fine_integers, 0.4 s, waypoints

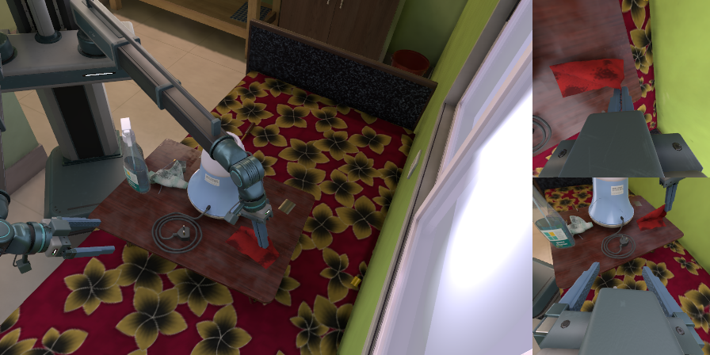R 842 124 385, -24 75 -62, 96 30 -1, 80. L 921 526 310, 32 17 -93, 76 54 35, 2. Camera 1436 264 1245, -60 28 -75, 31 94 10
84223,12353,38499,-13848,-18693,-6622,8000,92139,52598,30966,13394,25747,4413,159

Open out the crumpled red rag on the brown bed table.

84232,12342,38493,-13852,-18703,-6621,8000,89019,58583,31579,8226,25824,631,0
